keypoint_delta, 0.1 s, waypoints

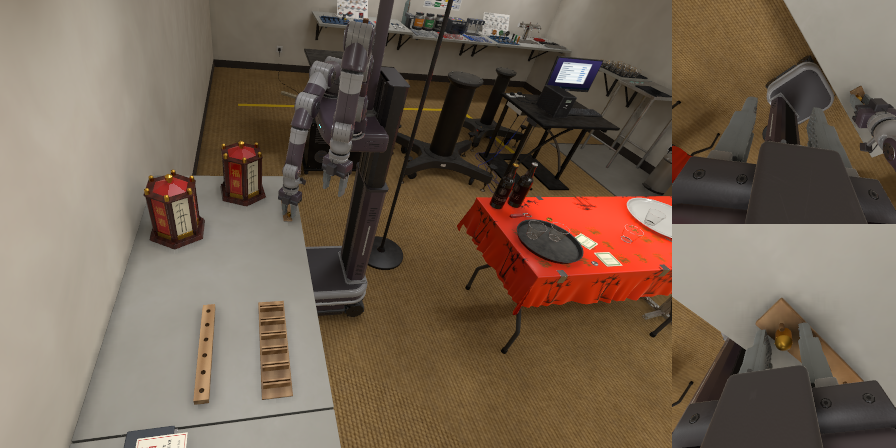R -78 1080 1361, 0 100 0, -92 0 38, 32. L 89 765 1130, 0 100 0, -82 0 57, 56. Base. Camera 1105, 8 63 77, 99 -13 0

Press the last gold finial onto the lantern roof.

R500500500471500512530500488 L500500500 B499499500
